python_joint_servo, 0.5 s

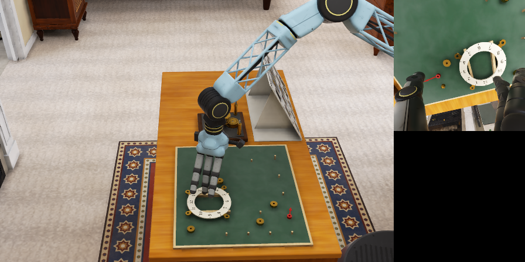R joints 6 58 32 82 -35 51 -47, 812 188 100, 0 1 -100, 11 99 1, 152, tips 0 -92 176, 30 123 159, 0 91 178, -30 124 158. Torso joints 605. Camera 600 1388 1205, 17 -78 -61, -98 -21 -1
arm.servo_j([0.099, 1.016, 0.559, 1.426, -0.615, 0.882, -0.819])
arm.gripper.move(0.152)
arm.move_thumb(0.000, -0.092, 0.176)
arm.move_index(0.030, 0.123, 0.159)
arm.move_middle(0.000, 0.091, 0.178)
arm.move_ring(-0.030, 0.124, 0.158)
torso.move(0.605)

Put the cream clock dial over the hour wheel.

arm.servo_j([0.035, 1.091, 0.627, 1.349, -0.699, 0.932, -1.020])
arm.move_index(0.030, 0.125, 0.156)
